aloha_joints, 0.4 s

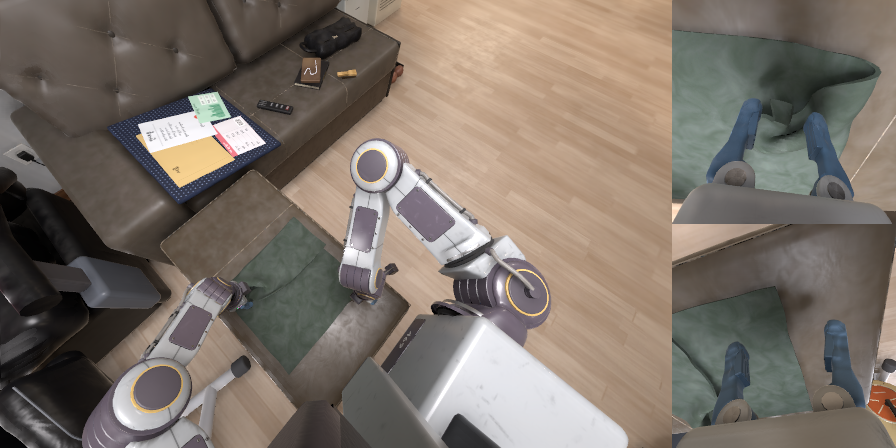R joints 98 14 46 139 53 24 -66, 180 -137 103, -1 0 -100, -100 0 1, 72. L joints 95 -1 27 70 29 -24 -110, 438 125 55, -1 0 -100, 98 -19 0, 41. Torso joints 397. Base. Camera 198 -41 794, 24 -27 -93, -74 -68 0
[1.665, -0.018, 0.472, 1.214, 0.513, -0.414, -1.915, 0.57, 1.713, 0.239, 0.802, 2.429, 0.934, 0.412, -1.149, 1.00, 0.397, 0.000, 0.000, 0.000]

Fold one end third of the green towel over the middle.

[1.565, -0.046, 0.444, 1.110, 0.490, -0.405, -1.903, 0.42, 1.713, 0.239, 0.802, 2.428, 0.933, 0.412, -1.150, 1.00, 0.397, 0.000, 0.000, 0.000]
